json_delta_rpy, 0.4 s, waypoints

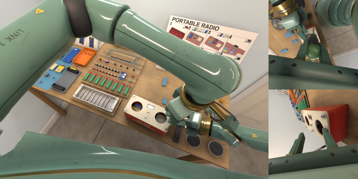R 319 -109 104, 27 87 -42, -13 -40 -91, 49. L 273 -102 246, 1 0 -100, -63 78 -1, 29. Base. Camera 108 12 638, 52 9 -85, 17 -99 0

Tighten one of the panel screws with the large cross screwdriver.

{"right": {"position": {"x": 0.4, "y": -1.0, "z": -3.3}, "rotation": {"roll": -0.4, "pitch": 0.4, "yaw": -0.2}, "grip": 0.46}, "left": {"position": {"x": 0.8, "y": 0.5, "z": -0.4}, "rotation": {"roll": 0.0, "pitch": 0.4, "yaw": 49.1}, "grip": 0.18}}
